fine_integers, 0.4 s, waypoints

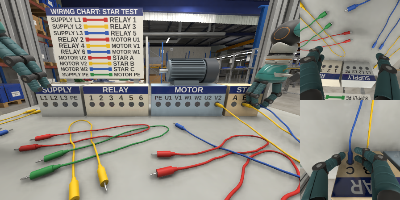R 595 -424 62, 12 -1 -99, -4 100 -1, 21, tips 0 -20 146, 12 18 147, -12 18 147. L 428 309 159, 20 0 -98, -1 100 -1, 126, tips 0 75 145, 12 -74 147, -12 -74 147. Base. Head 0 15. Camera 199 0 184, 97 0 -26, 0 -100 0
59539,-42430,6236,-581,30212,-151,2107,0,-1968,14564,1152,1849,14675,-1151,1849,14663,42847,30900,15916,-129,29429,-77,12610,0,7510,14547,1152,-7404,14656,-1152,-7404,14656,0,0,0,2,2585

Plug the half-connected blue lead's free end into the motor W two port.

58653,-39426,9111,-443,30203,-167,2253,0,-2058,14559,1152,1943,14672,-1151,1837,14670,42905,30870,15951,-113,29333,-68,12610,0,7515,14544,1152,-7406,14654,-1151,-7406,14654,-24,13,-2,7,2582
